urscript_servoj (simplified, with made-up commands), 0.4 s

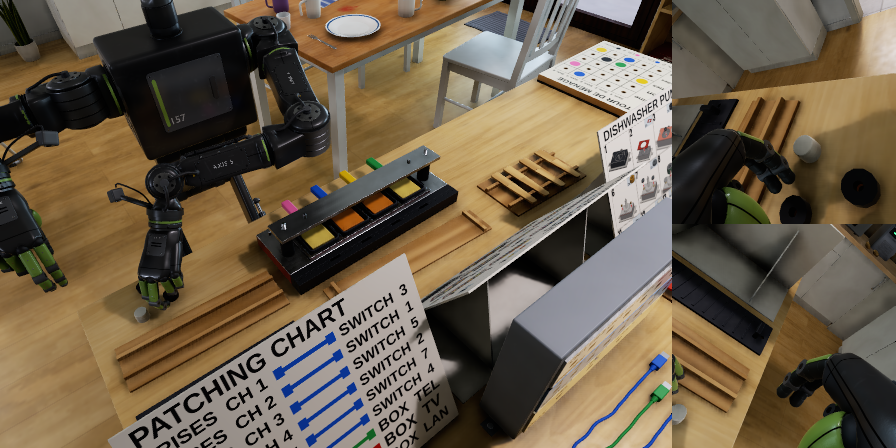R joints 98 91 -74 128 82 -79 37, 386 -367 192, 0 0 -100, 100 0 0, 68, tips 15 5 124, 24 88 125, 6 88 125, -10 40 66, -22 39 60. L joints 81 -9 -92 89 49 -70 63, 395 -223 28, 0 0 -100, -75 66 1, 44, tips 15 -17 124, 24 -76 125, 6 -76 125, -10 -41 66, -21 -39 59. Torso joints 405. Base. Camera 1068 -205 767, -61 34 -71, 53 85 -5
right: servoj([1.7034, 1.5920, -1.2922, 2.2259, 1.4328, -1.3750, 0.6463])
right: rq_move(74)
right: set_thumb([0.015, 0.005, 0.124])
right: set_index([0.024, 0.088, 0.125])
right: set_middle([0.006, 0.088, 0.125])
right: set_ring([-0.010, 0.040, 0.066])
right: set_little([-0.022, 0.039, 0.060])
left: servoj([1.4100, -0.1526, -1.6095, 1.5542, 0.8479, -1.2246, 1.1016])
left: rq_move(137)
left: set_thumb([0.015, -0.017, 0.124])
left: set_index([0.024, -0.076, 0.125])
left: set_middle([0.006, -0.076, 0.125])
left: set_ring([-0.010, -0.041, 0.066])
left: set_little([-0.021, -0.039, 0.059])
set_torso([0.405])
set_base([0.000, 0.000, 0.0000])

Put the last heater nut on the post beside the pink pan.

right: set_little([-0.022, 0.040, 0.059])
left: servoj([1.3855, -0.1548, -1.6267, 1.5427, 0.8188, -1.2081, 1.1053])
left: set_little([-0.021, -0.039, 0.060])
set_base([0.000, 0.000, -0.0001])
